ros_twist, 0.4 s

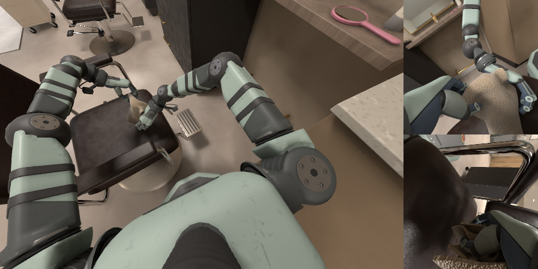R 535 86 58, 45 51 -73, -75 66 0, 18, tips 14 29 101, 18 56 104, 3 63 104, -11 61 103. L 605 84 155, -28 -5 -96, -10 99 -2, 9, tips 13 -29 104, 18 -51 106, 4 -50 105, -11 -47 103. Camera 111 -26 631, 39 -19 -90, -43 -90 0

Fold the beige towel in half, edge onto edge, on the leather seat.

right_twist: {linear: {x: -0.004, y: 0.004, z: 0.000}, angular: {x: 0.00, y: 0.00, z: 0.00}}
right_gripper: {position: 0.000}
right_thumb: {thumb_x: 0.000, thumb_y: 0.008, thumb_z: 0.001}
right_index: {index_x: 0.000, index_y: -0.012, index_z: 0.001}
right_middle: {middle_x: 0.000, middle_y: -0.012, middle_z: 0.001}
right_ring: {ring_x: 0.000, ring_y: -0.015, ring_z: 0.000}
left_twist: {linear: {x: 0.000, y: 0.000, z: 0.000}, angular: {x: 0.00, y: 0.00, z: 0.00}}
left_gripper: {position: 0.000}
left_thumb: {thumb_x: 0.000, thumb_y: 0.000, thumb_z: 0.000}
left_index: {index_x: 0.000, index_y: 0.000, index_z: 0.000}
left_middle: {middle_x: 0.000, middle_y: 0.000, middle_z: 0.000}
left_ring: {ring_x: 0.000, ring_y: 0.000, ring_z: 0.000}
